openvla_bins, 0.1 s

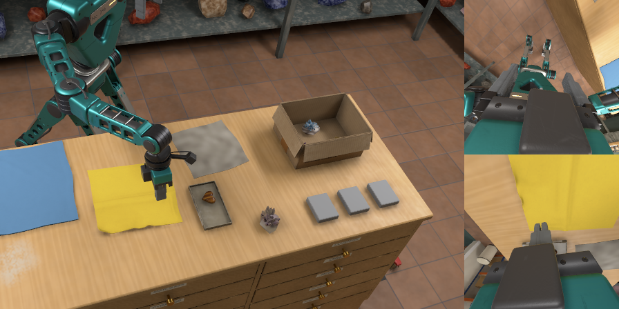R -201 112 1531, -4 73 69, -35 -65 67, 2. L -258 -463 1703, -14 65 74, -42 64 -64, 94. Camera 1319, 14 -65 -74

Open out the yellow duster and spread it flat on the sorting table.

116 133 125 129 127 129 16 128 128 128 128 128 128 255
